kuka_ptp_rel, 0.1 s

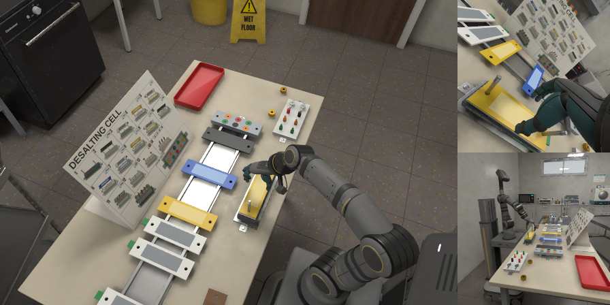R joints 28 -20 -13 127 22 45 -48, 343 -172 94, -3 1 -100, 99 -10 -3, 56, tips 12 3 105, 17 72 105, 4 72 105. Torso joints 386. Base. Camera 190 391 1033, 24 -54 -80, -92 -40 0

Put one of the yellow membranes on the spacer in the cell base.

PTP_REL {A1 1.83, A2 -0.81, A3 4.86, A4 -0.84, A5 -3.29, A6 -0.08, A7 8.93}
GRIP(65.3)
SET_index({index_x 0.0, index_y 2.2, index_z 0.0})
SET_middle({middle_x 0.0, middle_y 2.2, middle_z 0.0})
